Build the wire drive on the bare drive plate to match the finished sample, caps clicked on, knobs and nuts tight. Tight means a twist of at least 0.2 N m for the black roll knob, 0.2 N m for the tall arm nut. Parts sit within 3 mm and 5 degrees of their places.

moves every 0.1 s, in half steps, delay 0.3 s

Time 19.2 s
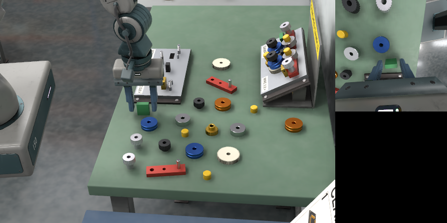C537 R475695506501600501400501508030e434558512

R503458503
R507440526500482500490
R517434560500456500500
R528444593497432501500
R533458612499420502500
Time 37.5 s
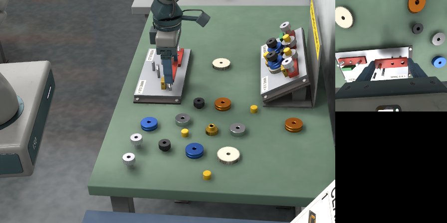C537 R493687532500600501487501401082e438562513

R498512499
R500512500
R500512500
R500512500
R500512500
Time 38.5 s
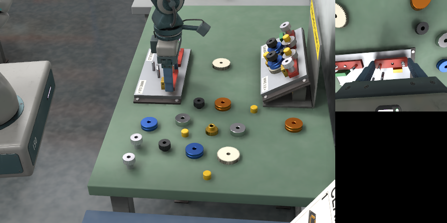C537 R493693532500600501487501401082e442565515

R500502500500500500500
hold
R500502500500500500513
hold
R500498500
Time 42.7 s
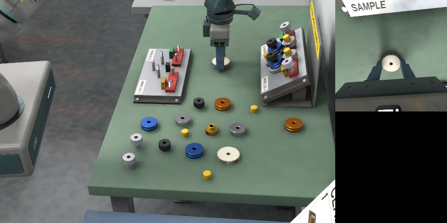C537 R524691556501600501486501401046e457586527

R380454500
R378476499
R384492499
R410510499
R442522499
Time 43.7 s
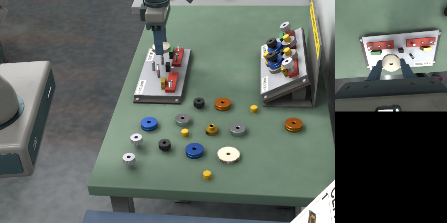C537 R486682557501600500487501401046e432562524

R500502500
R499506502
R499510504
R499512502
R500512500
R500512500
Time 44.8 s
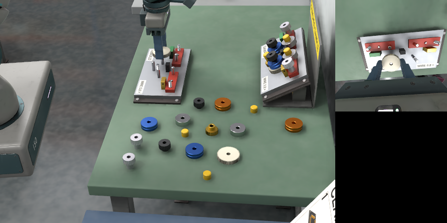C537 R486687557501600500487501401046e434564525

R500512500
R498512499
R498512499
R498512499
R498512499
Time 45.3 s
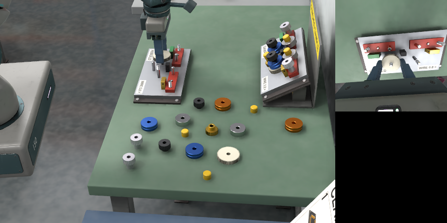C537 R486690557501600501487501401046e435565526

R498512499
R498512499
R500512500
R500510500
hold
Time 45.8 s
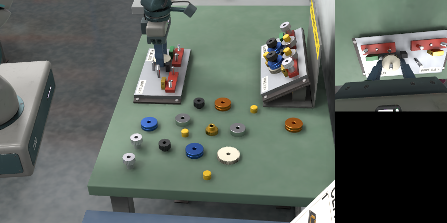C537 R486693557501600501487501401046e437567527

hold
R500502500500500500515
hold
hold
hold
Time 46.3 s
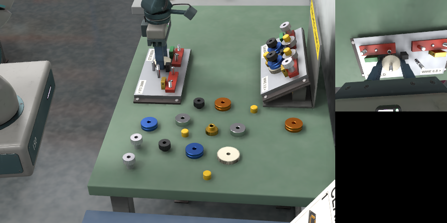C537 R486694557501600500487501401047e438567528

R500488500
R500460500
R501440496
R504438484
R515452463
R529470426
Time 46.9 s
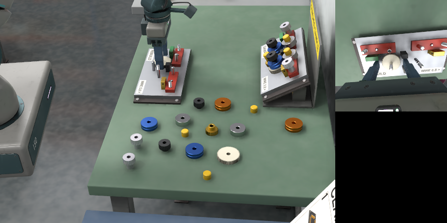C537 R486689557501600501487501401061e434564525

R541484396e509488456
R546494378
R547498377
R549500375
R549502375
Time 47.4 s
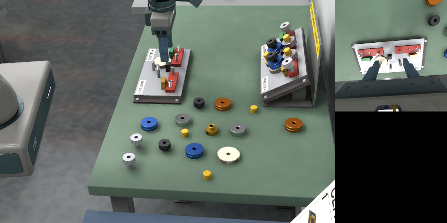C537 R494680537501600500487501401061e434560515

R549504377
R547506377
R547508377
R549508377
R549510377
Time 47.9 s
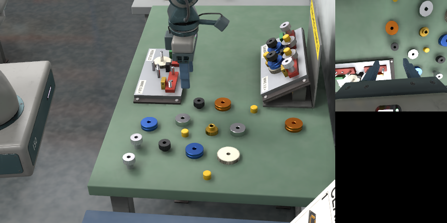C537 R505681509501600500487500401061e442561501

R548512379
R546514385
R541516398
R530518424
R519516452501500498500
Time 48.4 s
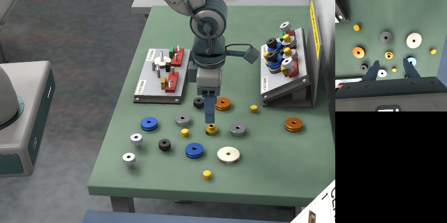C537 R517683477501600500487500401061e452568487

R508510480
hold
R500500500
hold
R500506500
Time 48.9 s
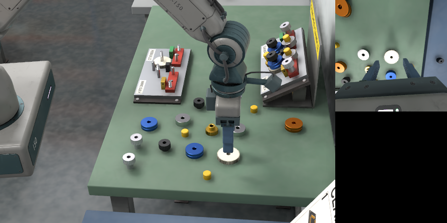C537 R523687463501600501487501401061e456573480

R498522499
R497536501
R498544499
R498542499
R500532500
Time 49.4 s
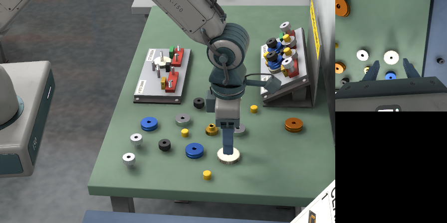C537 R523690463501600500487501401061e457574480

R500520500
hold
R500502500
hold
hold
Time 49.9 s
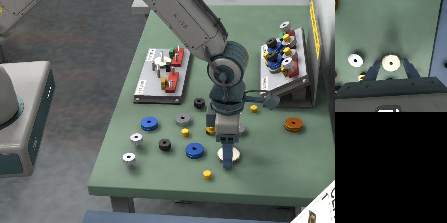C537 R522698462501600500487501401061e461578479

R499500502500500500477
hold
hold
hold
R499490502
R495468507
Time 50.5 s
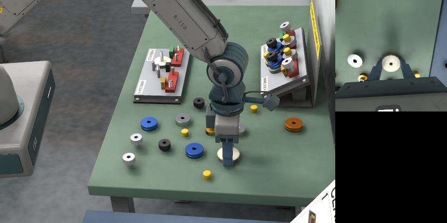C537 R522698463501600500487501401046e461578480

R489448523
R472440554
R459444581
R450456599499500502500
R449468602
R448476604
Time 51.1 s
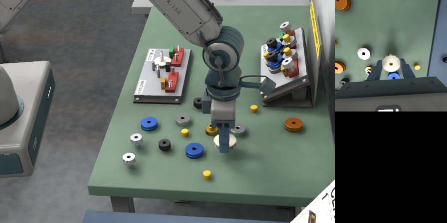C537 R519688470502600501487501401046e452569486

R449480607
R446484608
R446488608
R447490606
R447492606
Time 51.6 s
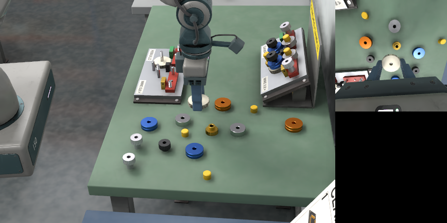C537 R506681497501600500487500401046e441560498

R446496608
R447502606
R451506597
R459510583500500500500
R473516558
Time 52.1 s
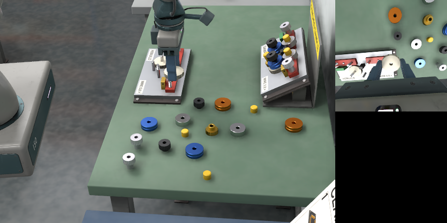C537 R492679525501600500487500401046e432557509

R484520535
hold
hold
hold
R500500500
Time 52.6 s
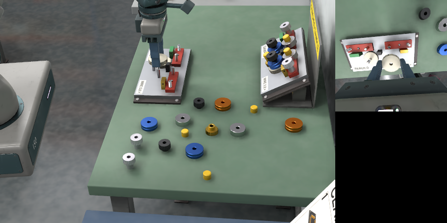C537 R484682541501600500486500401046e430558516

R500502500
R501504498500496500500
R501506496500494500500
R501510498
R500512500
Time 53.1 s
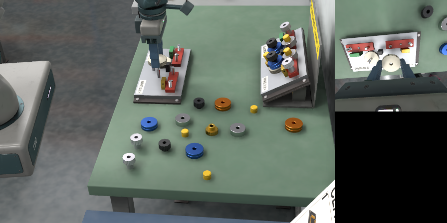C537 R484683541501600500487501401046e431558516

R500512500
R500512500
R500512500
R500512500
R500512500
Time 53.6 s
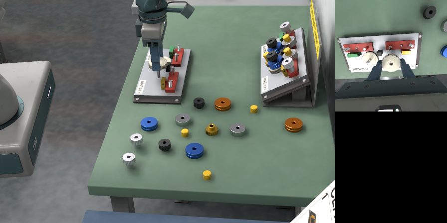C537 R484685541501600500489500401046e432559517

R500512500
R500512500
R500512500
R501512498
R501512498
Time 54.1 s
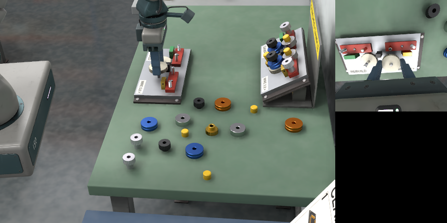C537 R484688541501600500489500401046e434561518

R500512500
R500512500
R500512500
R500512500
R500512500
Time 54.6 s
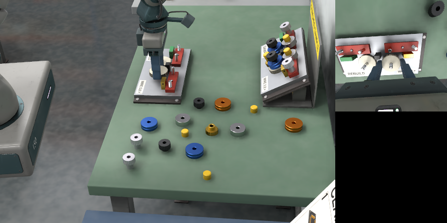C537 R484692541501600500489501401046e436562519

hold
hold
R501500498500500500513
hold
hold
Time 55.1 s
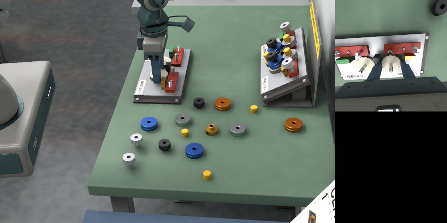C537 R484694541501600501489501401046e437563519

hold
hold
R500480500
R500454500
R501438496
R504442489
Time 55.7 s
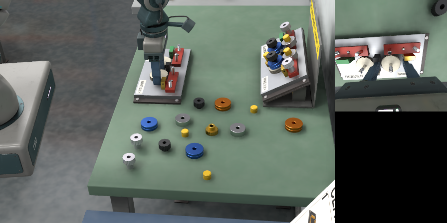C537 R484694540501600500489501401059e437563519

R520458465
R538474436
R553488409500502500500
R558496398
R557504394
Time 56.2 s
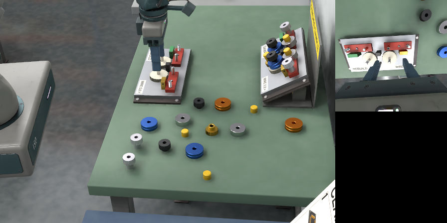C537 R487681536501600500489501401059e432557512

R559506394
R559510394500502500500
R558512396
R556516402
R551518408500502500500
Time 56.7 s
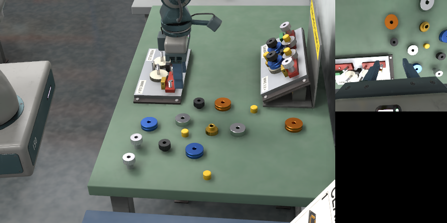C537 R502681509501600500488500401059e441560501

R539520429
R528520451
R514514475
R506508491
R501500498
